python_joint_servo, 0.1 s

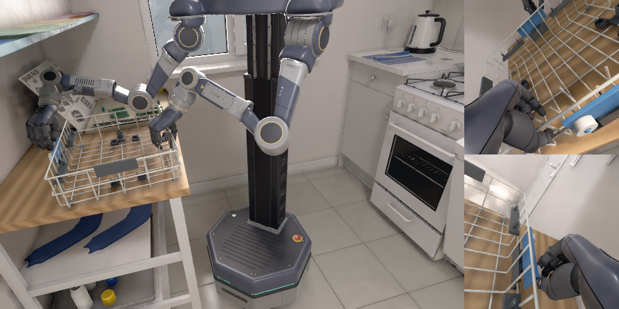R joints 54 49 -6 56 56 -93 -68, 520 -493 914, 17 19 -97, 85 46 24, 2, tips 8 42 122, 20 61 126, 4 57 125, -12 58 122, -28 60 109. L joints -9 43 -71 101 15 -86 48, 334 -166 895, 1 -2 -100, -76 65 -2, 12, tips 14 -27 125, 15 -64 125, 6 -43 75, -10 -40 66, -21 -39 59. Torso joints 583. Base. Camera 924 474 1328, -73 -47 -50, -51 86 -6
right.servo_j([0.944, 0.853, -0.108, 0.981, 0.970, -1.629, -1.180])
right.gripper.move(0.002)
right.move_thumb(0.008, 0.042, 0.122)
right.move_index(0.020, 0.061, 0.126)
right.move_middle(0.004, 0.057, 0.125)
right.move_ring(-0.012, 0.058, 0.122)
right.move_little(-0.028, 0.060, 0.109)
left.servo_j([-0.153, 0.752, -1.246, 1.771, 0.255, -1.496, 0.837])
left.gripper.move(0.012)
left.move_thumb(0.014, -0.027, 0.125)
left.move_index(0.015, -0.064, 0.125)
left.move_middle(0.006, -0.043, 0.075)
left.move_ring(-0.010, -0.040, 0.066)
left.move_little(-0.021, -0.039, 0.059)
torso.move(0.583)
base.move(0.000, 0.000, 0.000)

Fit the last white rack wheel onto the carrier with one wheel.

right.servo_j([0.938, 0.860, -0.110, 0.961, 0.972, -1.637, -1.185])
right.gripper.move(0.005)
right.move_thumb(0.015, 0.037, 0.124)
right.move_index(0.021, 0.057, 0.125)
right.move_little(-0.028, 0.061, 0.109)
left.servo_j([-0.173, 0.771, -1.223, 1.747, 0.280, -1.514, 0.835])
left.gripper.move(0.000)
left.move_thumb(0.018, -0.045, 0.121)
left.move_middle(0.006, -0.044, 0.075)
left.move_ring(-0.010, -0.041, 0.066)
